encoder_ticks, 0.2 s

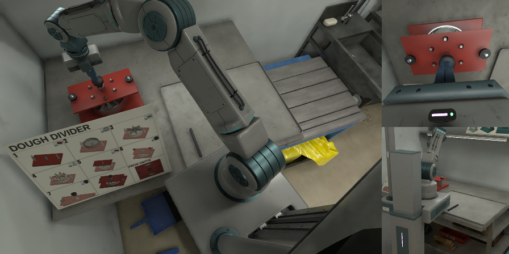R joints -8 52 32 69 -27 66 47, 641 266 171, 1 0 -100, -11 -99 -1, 0. Torso joints 608. Base. Camera 18 224 809, 36 -24 -90, -51 -86 2
1959,2642,2408,2832,1741,2794,2580,0,608,0,0,2048

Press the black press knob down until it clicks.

1963,2633,2407,2845,1741,2790,2581,40,608,0,0,2048
